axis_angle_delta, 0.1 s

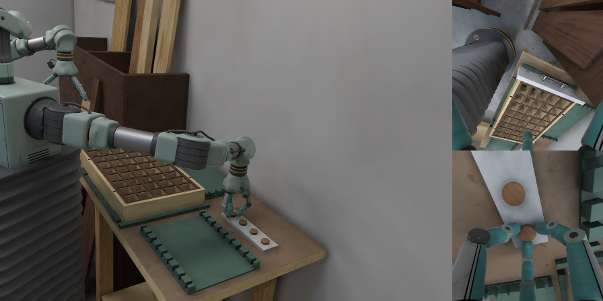R 418 -603 21, 0 -1 -100, -26 96 0, 27, tips 0 -21 147, 19 11 147, -18 10 147. L 445 209 265, 0 0 -100, 89 45 0, 142, tips 0 109 127, 95 -55 129, -95 -55 129. Base. Camera -691 -1046 715, 85 38 -37, 44 -89 11

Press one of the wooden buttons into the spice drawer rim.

right position: 0.0 0.0 0.0; gripper: 1.0; thumb: 0.0 0.1 0.0; index: -0.4 -0.2 0.0; middle: 0.3 -0.2 0.0
left position: 0.0 0.0 0.0; thumb: 0.0 0.0 0.0; index: 0.1 -0.1 -0.1; middle: -0.1 -0.1 -0.1
base: 0.0 0.0 0.0
